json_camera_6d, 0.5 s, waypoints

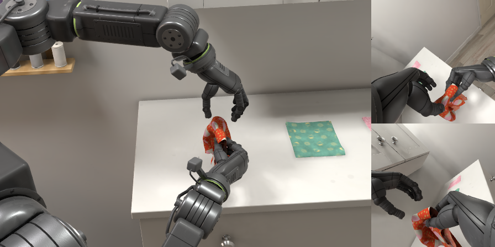R 77 34 1036, -22 -57 79, 97 -17 15, 0, tips 11 30 106, 14 42 105, 3 42 107, -11 38 102, -23 40 92. L 73 -19 1015, -5 80 60, -100 -8 1, 39, tips 12 -14 105, 18 -65 105, 3 -65 105, -10 -65 102, -23 -67 92. Camera 1606, -4 -81 -59
{"right": {"position": [0.077, 0.034, 1.036], "rotation": [-0.043, -0.805, -0.592, 0.974, -0.166, 0.154], "gripper": 0.000, "thumb": [0.011, 0.030, 0.106], "index": [0.014, 0.042, 0.105], "middle": [0.003, 0.042, 0.107], "ring": [-0.011, 0.038, 0.102], "little": [-0.023, 0.040, 0.092]}, "left": {"position": [0.073, -0.019, 1.015], "rotation": [-0.056, 0.596, -0.801, -0.997, -0.077, 0.013], "gripper": 0.039, "thumb": [0.012, -0.014, 0.105], "index": [0.018, -0.065, 0.105], "middle": [0.003, -0.065, 0.105], "ring": [-0.010, -0.065, 0.102], "little": [-0.023, -0.067, 0.092]}}

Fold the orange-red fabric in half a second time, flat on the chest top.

{"right": {"position": [0.076, 0.034, 1.036], "rotation": [-0.044, -0.805, -0.592, 0.974, -0.166, 0.154], "gripper": 0.000, "thumb": [0.015, 0.053, 0.098], "index": [0.016, 0.030, 0.101], "middle": [0.004, 0.035, 0.103], "ring": [-0.011, 0.038, 0.102], "little": [-0.023, 0.040, 0.092]}, "left": {"position": [0.068, -0.037, 1.021], "rotation": [0.179, 0.574, -0.799, -0.980, 0.176, -0.094], "gripper": 0.040, "thumb": [0.012, -0.013, 0.105], "index": [0.018, -0.065, 0.105], "middle": [0.003, -0.066, 0.105], "ring": [-0.010, -0.066, 0.102], "little": [-0.023, -0.068, 0.091]}}
